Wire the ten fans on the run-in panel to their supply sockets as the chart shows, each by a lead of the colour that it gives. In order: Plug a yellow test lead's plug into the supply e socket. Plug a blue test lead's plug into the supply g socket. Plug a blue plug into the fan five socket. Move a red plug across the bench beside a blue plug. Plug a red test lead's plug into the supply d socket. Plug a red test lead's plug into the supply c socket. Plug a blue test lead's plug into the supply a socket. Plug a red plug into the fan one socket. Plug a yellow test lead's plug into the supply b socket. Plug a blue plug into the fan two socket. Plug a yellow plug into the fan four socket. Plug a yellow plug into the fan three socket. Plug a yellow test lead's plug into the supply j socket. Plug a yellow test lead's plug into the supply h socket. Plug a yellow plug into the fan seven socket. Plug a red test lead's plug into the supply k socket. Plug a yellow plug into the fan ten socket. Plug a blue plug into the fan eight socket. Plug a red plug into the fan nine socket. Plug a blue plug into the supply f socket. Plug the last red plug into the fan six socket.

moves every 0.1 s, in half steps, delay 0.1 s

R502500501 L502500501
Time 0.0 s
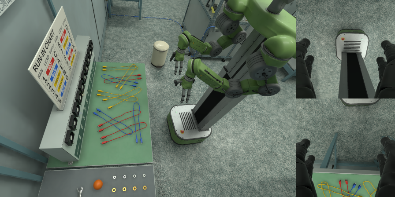C555 R576703468500600500515500401126t518426647i518574647m482574647r482426647e645668488 L579703403500600500485500599126t518574647i518426647m482426647r482574647e650668391

L501500498
L498500493497498501500
L495500484493496502500
L491500474490494505500
L485498462485492508500
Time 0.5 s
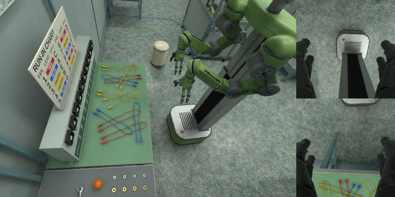C555 R576703468500600500515500401126t518426647i518574647m482574647r482426647e645668488 L579703402500600498484502599126t518574647i518426647m482426647r482574647e650668391

L480498450480490508500e498500499
L475496440475486511500e496496499
L472492430472484514500e496500499
L469488419469482517500e496504499
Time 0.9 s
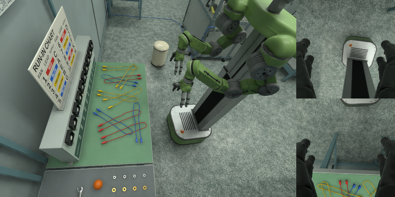C555 R576703468500600500515500401126t518426647i518574647m482574647r482426647e645668488 L573703389493598482474516595126t518574647i518426647m482426647r482574647e649668390

L466480409465482518500e494504498
L464472404462482521500e494502500
L459462399458480526500e494502498
L458452394455480530500e494502498
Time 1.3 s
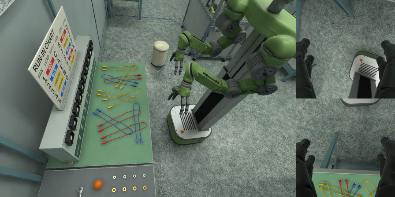C555 R576703468500600500515500401126t518426647i518574647m482574647r482426647e645668488 L565698369485589457459534585126t518574647i518426647m482426647r482574647e647669390

L457440392454482533500e494502498
L456428394452484537500e495504496
L455418397449488540500e493504496
L455406404449492542500e493506496
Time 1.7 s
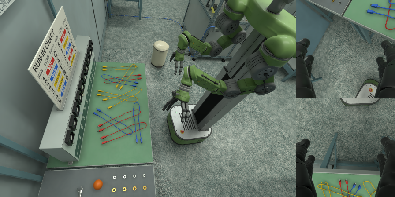C555 R576703468500600500515500401126t518426647i518574647m482574647r482426647e645668488 L555684346474565429439546565126t518574647i518426647m482426647r482574647e644669389

L454398414449496542500e493504496
L454392427450502545500e491504495
L452386440450508545500e492504493
L451386455451514543500e492504493
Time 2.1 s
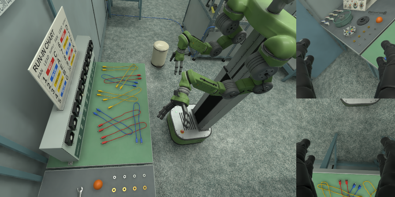C555 R576703468500600500515500401126t518426647i518574647m482574647r482426647e645668488 L545662328461527412424544547126t518574647i518426647m482426647r482574647e642669388

R502498501 L448388473452522539500e492504493
L445396489455530536500e492504491
L442406504458536533500e492504491
L441420519460542525500e491502489
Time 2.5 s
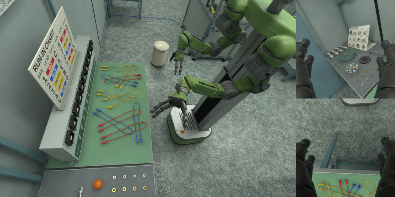C555 R576703468500600500515500401126t518426647i518574647m482574647r482426647e645668488 L533638322446486417420538546126t518574647i518426647m482426647r482574647e639669386

L440438531465546518500e491502489
L439458539470550509500e489502488
L439478546477552501500e490504486
L442500549481552494500e490504486
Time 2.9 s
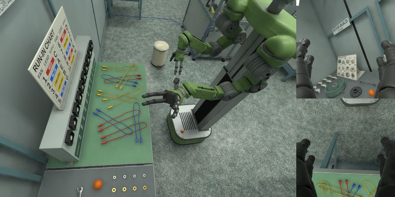C555 R576703468500600500515500401126t518426647i518574647m482574647r482426647e645668488 L519626330426463444433542561126t518574647i518426647m482426647r482574647e637669384

L449516547487552487500
L462522538497552484500e493498483
L476524530507550483500e493496483
L486530523514546477500e493494481
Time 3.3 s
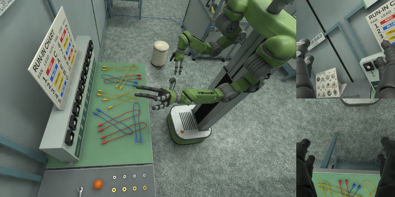C555 R576703468500600500515500401126t518426647i518574647m482574647r482426647e645668488 L509629339410466473458550576126t518574647i518426647m482426647r482574647e635669382

L496538520517542472500e495492482
L503550511519536468500e495492482
L511554506520530464500e495492482
L517558499519526460500e495492482
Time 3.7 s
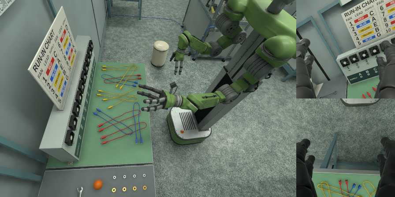C555 R576703468500600500515500401126t518426647i518574647m482574647r482426647e645668488 L507638343401485498491545589126t518574647i518426647m482426647r482574647e635668378

L523560495519520460500e495490482
L529562488519514460500e497492484
L534558486517508459500e499494485
L537556483517504461500e498494487
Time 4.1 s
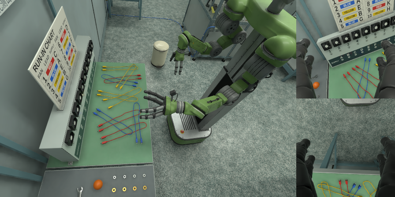C555 R576703468500600500515500401126t518426647i518574647m482574647r482426647e645668488 L511651342401512513516530594126t518574647i518426647m482426647r482574647e634667375

L540550481516502463500e498492487
L540548479514500464500e498492487
L538542479510498468500e497494489
L538538481509496471500e499496489
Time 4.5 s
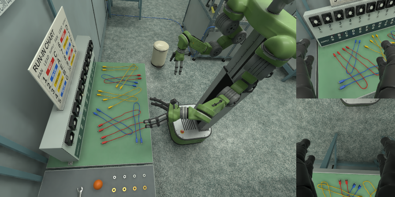C555 R576703468500600500515500401126t518426647i518574647m482574647r482426647e645668488 L520665337409538517523512597126t518574647i518426647m482426647r482574647e634666372

L535532482508496475500e499496491
L530524484507496479500e498494493
L525518487506496483500e498496493
L520514492504496487500
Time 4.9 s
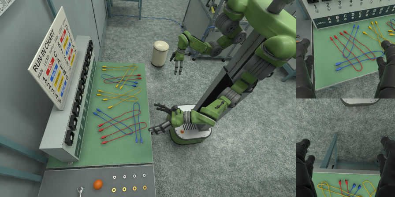C555 R576703468500600500515500401126t518426647i518574647m482574647r482426647e645668488 L527672333416552517521503598126t518574647i518426647m482426647r482574647e634665370

L514508496502498492500
L509502499
hold
hold
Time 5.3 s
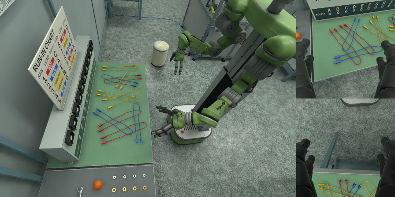C555 R576703468500600500515500401126t518426647i518574647m482574647r482426647e645668488 L529674332419556517520500598126t518574647i518426647m482426647r482574647e635665370

hold
hold
hold
L503496503
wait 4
R498500506502500501500
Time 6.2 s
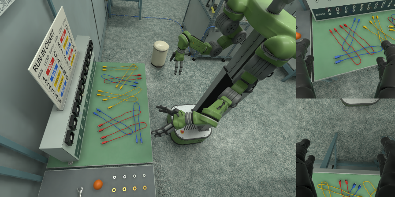C555 R576703468500600500515500401126t518426647i518574647m482574647r482426647e645668488 L529674332419556517520500598126t518574647i518426647m482426647r482574647e635665370

R493500515505500504500
R488500525511500506500
R484500537517500507500
R476500547520500509500
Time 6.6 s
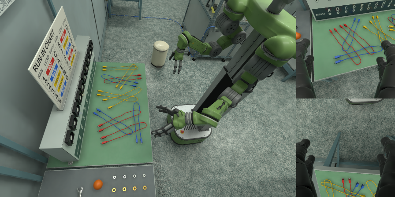C555 R573703473497600507515508401126t518426647i518574647m482574647r482426647e644669488 L529674332419556517520500598126t518574647i518426647m482426647r482574647e635665370

R472498556525500512500e494500498
R466492567529500514500e494498498
R461486576535500515500e492500498
R456478585541498517500e490504497
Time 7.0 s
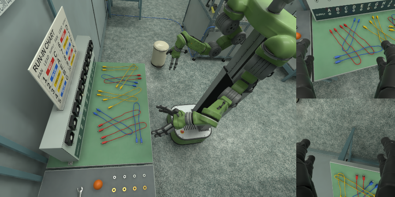C555 R565702487488595527513529405126t518426647i518574647m482574647r482426647e643669487 L529674332419556517520500598126t518574647i518426647m482426647r482574647e635664370

R452468590544496518500e490504497
R449458595548496520500e490502497
R446446596552496521500e490502497
R444432595558494523500e490504499
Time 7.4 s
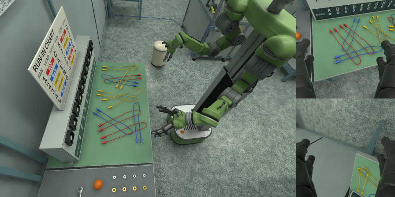C555 R555695505477582553511556418126t518426647i518574647m482574647r482426647e641669487 L529674332419556517520500598126t518574647i518426647m482426647r482574647e635664370

R443418591560490521500e488504498
R444404583563488520500e490502499
R441394571567486519500e490502499
R440384556569484520500e488504498
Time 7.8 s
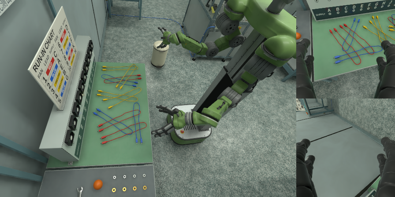C555 R542676524463549579505586449126t518426647i518574647m482574647r482426647e638669486 L529674332419556517520500598126t518574647i518426647m482426647r482574647e635664370

R438378541570480516500e487504500
R436376522572476512500e487504500
R435378500575474509500e487504500
R431384478574470505500e485504501
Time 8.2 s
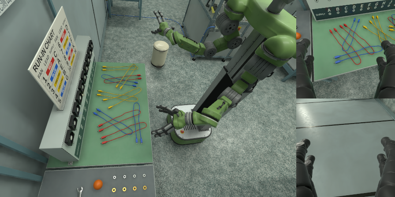C555 R526646531447496585500600504126t518426647i518574647m482574647r482426647e634670486 L529674333419556517520500598126t518574647i518426647m482426647r482574647e635664370

R428398456573468500500e485504501
R427416441573466494500e485502501
R425438427571462489500e486502504
R426460422569462482500e486502504
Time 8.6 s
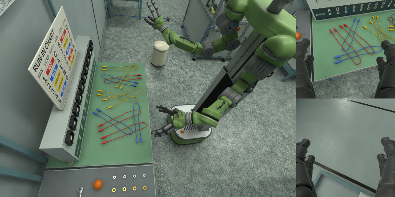C555 R510627519429461558496585553126t518426647i518574647m482574647r482426647e630670486 L529674332419556517520500598126t518574647i518426647m482426647r482574647e635664370

R430484423562462478500e484502505
R436502431554462475500e483500507
R443514442548464474500
R451522455545466470500
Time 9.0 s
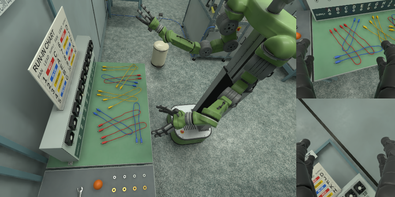C555 R497626505413457526493562578126t518426647i518574647m482574647r482426647e627669487 L529674332419556517520500598126t518574647i518426647m482426647r482574647e635664370

R462530462541466469500
R472538468537468470500
R479544474535470469500
R487550481535470469500
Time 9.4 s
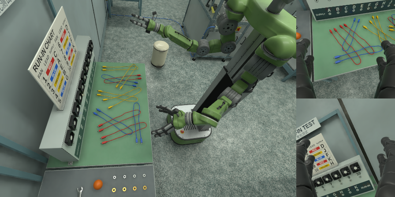C555 R488633496404474495484539591126t518426647i518574647m482574647r482426647e623669489 L529674333419556517520500598126t518574647i518426647m482426647r482574647e635664370

R496554486533472469500
R504558493531474468500e487492515
R510558501529476469500e485492514
R517558507529478469500e487494515
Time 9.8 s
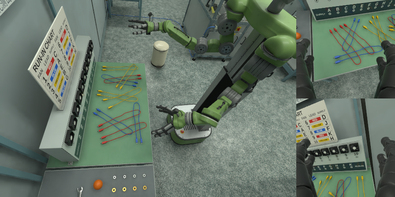C555 R487648493404503471472520594126t518426647i518574647m482574647r482426647e619667493 L529674333419556517520500598126t518574647i518426647m482426647r482574647e635665370

R522554511528480471500e487492515
R526554517526482473500e489494515 L502500501
R527550519523484474500e489492513
R529548522521486473500e489492513
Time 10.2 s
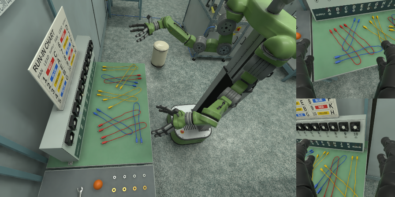C555 R492660496412527462463509592126t518426647i518574647m482574647r482426647e617666496 L529674333419556517520500598126t518574647i518426647m482426647r482574647e635665370

R529542522520488477500e490494511
R530536524517490478500e492494512
R529532522517490480500e493494510
R527528521514492483500e493494510
